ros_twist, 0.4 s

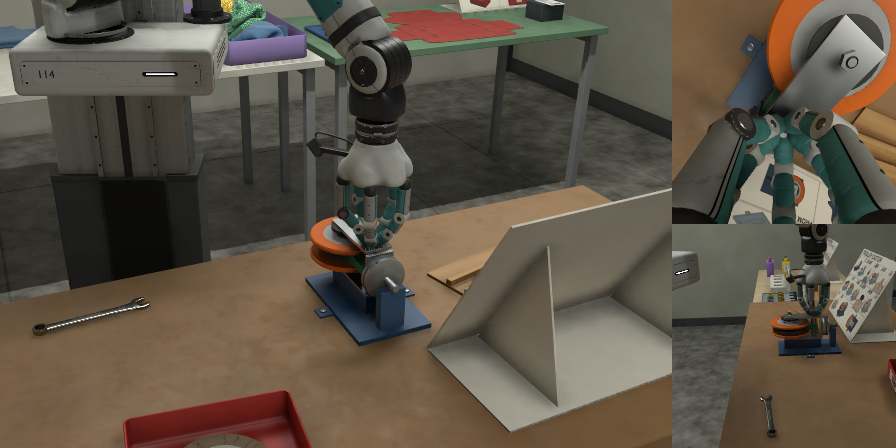R 404 469 130, 1 0 -100, -10 99 0, 6, tips 0 -12 146, 12 -4 147, 7 9 146, -6 8 146, -10 -4 146. Camera 1439 381 664, -89 3 -45, 3 100 1

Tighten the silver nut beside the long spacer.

twist: {linear: {x: 0.001, y: 0.000, z: 0.000}, angular: {x: 0.00, y: 0.01, z: -1.32}}
gripper: {position: 0.000}
thumb: {thumb_x: 0.000, thumb_y: 0.000, thumb_z: 0.000}
index: {index_x: 0.000, index_y: 0.000, index_z: 0.000}
middle: {middle_x: 0.000, middle_y: 0.000, middle_z: 0.000}
ring: {ring_x: 0.000, ring_y: 0.000, ring_z: 0.000}
little: {little_x: 0.000, little_y: 0.000, little_z: 0.000}
